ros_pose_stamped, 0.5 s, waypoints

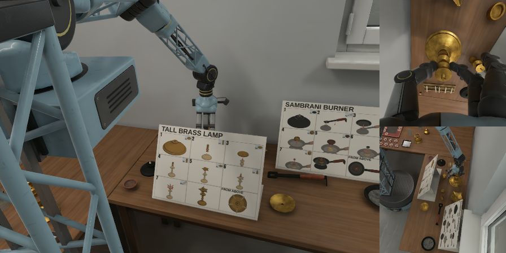R 834 -116 130, 1 0 -100, -100 -7 -1, 25, tips 0 -24 175, 30 95 176, 0 24 178, -30 95 176. Camera -279 -336 805, 83 23 -50, 22 -97 -7
pose: {position: {x: 0.8339, y: -0.1159, z: 0.1298}, orientation: {x: -0.733, y: 0.680, z: 0.000, w: 0.003}}
gripper: {position: 0.0250}
thumb: {thumb_x: 0.0000, thumb_y: -0.0240, thumb_z: 0.1748}
index: {index_x: 0.0303, index_y: 0.0951, index_z: 0.1758}
middle: {middle_x: 0.0000, middle_y: 0.0243, middle_z: 0.1778}
ring: {ring_x: -0.0303, ring_y: 0.0951, ring_z: 0.1762}

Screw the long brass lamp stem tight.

pose: {position: {x: 0.8339, y: -0.1157, z: 0.1297}, orientation: {x: -0.730, y: 0.683, z: 0.000, w: 0.003}}
gripper: {position: 0.1376}
thumb: {thumb_x: 0.0000, thumb_y: -0.0870, thumb_z: 0.1782}
index: {index_x: 0.0303, index_y: 0.0901, index_z: 0.1775}
middle: {middle_x: 0.0000, middle_y: 0.0853, middle_z: 0.1800}
ring: {ring_x: -0.0303, ring_y: 0.0911, ring_z: 0.1784}
